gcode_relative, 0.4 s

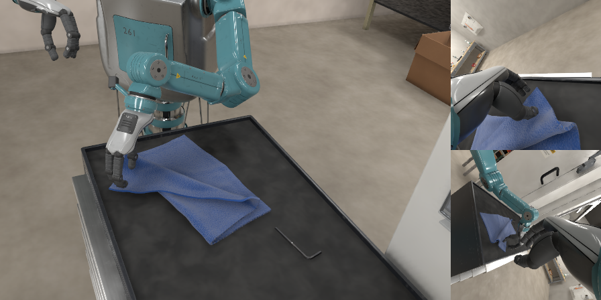R 538 17 1097, 35 31 -88, 4 94 34, 32, tips 15 23 124, 21 70 126, 4 70 125. L 655 227 918, -4 -1 -100, -100 -5 4, 39, tips 15 -20 124, 21 -74 125, 4 -73 126. Camera 1237 609 1488, -77 -22 -59, -33 94 8

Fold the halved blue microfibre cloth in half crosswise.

T2 G91 G1 X2.7 Y-0.6 Z-2.6 A0.1 B0.4 C6.9 S39.1
